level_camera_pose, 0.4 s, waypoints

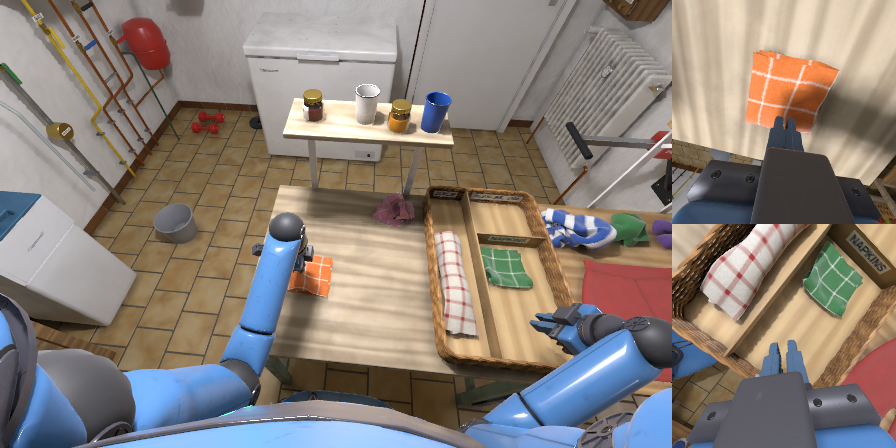R 475 683 210, -11 91 41, 72 -21 66, 12. L -103 749 392, 2 99 11, -10 11 -99, 4. Base. Head 6 54. Camera 817, 0 81 58, 100 0 0
R619671303489591541572479566012 L474687348502599511490511401004 B500500500 E500500

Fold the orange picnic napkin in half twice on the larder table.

R619671302490591541572478566012 L472686350501599514490514401007
